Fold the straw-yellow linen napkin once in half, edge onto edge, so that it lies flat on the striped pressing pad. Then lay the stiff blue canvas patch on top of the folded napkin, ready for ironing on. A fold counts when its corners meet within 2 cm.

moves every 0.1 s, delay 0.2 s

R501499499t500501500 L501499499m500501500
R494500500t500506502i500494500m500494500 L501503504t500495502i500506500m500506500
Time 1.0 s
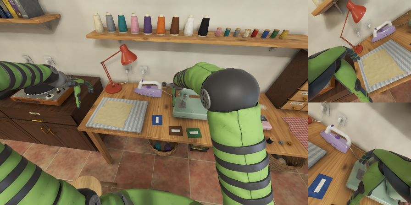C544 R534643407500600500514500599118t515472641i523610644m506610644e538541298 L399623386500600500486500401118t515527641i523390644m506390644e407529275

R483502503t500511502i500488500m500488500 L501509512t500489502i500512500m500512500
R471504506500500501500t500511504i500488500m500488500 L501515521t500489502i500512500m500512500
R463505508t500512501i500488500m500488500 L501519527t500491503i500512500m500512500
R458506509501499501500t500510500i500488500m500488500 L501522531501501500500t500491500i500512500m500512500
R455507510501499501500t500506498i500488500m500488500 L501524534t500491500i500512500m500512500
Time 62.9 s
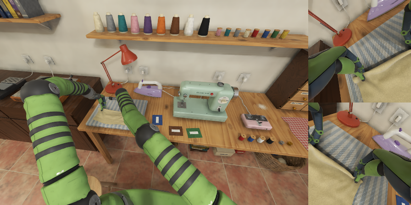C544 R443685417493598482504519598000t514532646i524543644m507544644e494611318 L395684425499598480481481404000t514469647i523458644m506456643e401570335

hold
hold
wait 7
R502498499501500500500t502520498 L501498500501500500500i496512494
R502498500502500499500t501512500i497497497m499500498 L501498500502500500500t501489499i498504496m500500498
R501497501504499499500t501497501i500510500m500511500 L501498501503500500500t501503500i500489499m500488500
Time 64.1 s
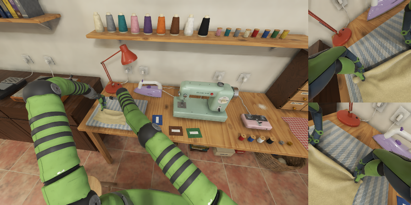C544 R443685417493598481504520598000t514532646i524543644m507544644e496614320 L395685426499598480481480404000t514469647i523458644m506456643e402571336

R501497501504499499500t501486501i500519500m500519500 L501498501504500500500t501512500i502480500m500484500
R501497501505500499500t501481500i500519500m500518500 L502498501504500500500t501516500i500479500m500481500
R502497500504500499500t500486499i499513500m500511500 L502498501505500500500t500512500i499486500m500489500
R501497500504500499500t500495499i499504500m500503500 L502498501504500499500i499495500
R502497501503500499500 L501498501504500499500t500501500
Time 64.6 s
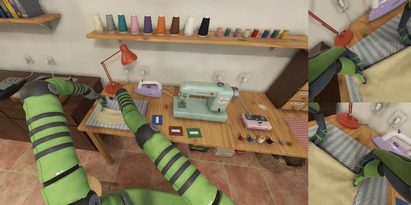C544 R443685418494599485504516599024t515522647i524560644m506561644e494612318 L395685427499599484481484403023t515478647i524440644m506441643e401570335

R501498500 Li500501500
R502499499502500500500 Li500501500
R501499498 L501498500
hold
R501498499500500500500
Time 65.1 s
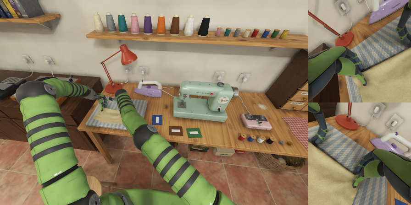C544 R444685419495599489504511599031t515518647i523564644m506565644e492611317 L395685428500599488481488403032t515483647i523435644m506436643e399570333

hold
hold
hold
R502494498t500495500i500504500m500504500 L501493498503500500500
R503488498 L501487496506500499500
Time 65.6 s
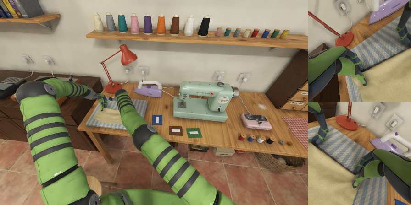C544 R443684419495599489504511599031t515518647i523564644m506565644e492610316 L395685428500599488481488403032t515483647i523436644m506436643e399570333

R504482498 L500481494509500499500
R507480497501500499500 L499479491510499498500
R510480497 L498478489511500498500
R514480496501499499500 L496477486512500498500
R518479496 L494477482514500498500
